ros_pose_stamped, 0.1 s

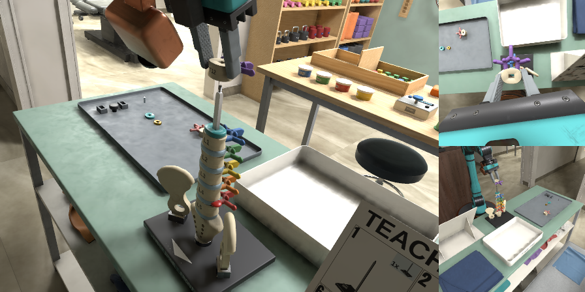R 619 -101 1134, 38 8 -92, 19 -98 0, 39. Camera 337 -446 1268, 56 65 -52, 79 -60 10
pose: {position: {x: 0.6188, y: -0.1008, z: 1.1337}, orientation: {x: -0.976, y: -0.091, z: -0.195, w: 0.020}}
gripper: {position: 0.0393}

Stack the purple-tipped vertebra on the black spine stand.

pose: {position: {x: 0.6193, y: -0.1007, z: 1.1325}, orientation: {x: -0.976, y: -0.091, z: -0.195, w: 0.020}}
gripper: {position: 0.0000}
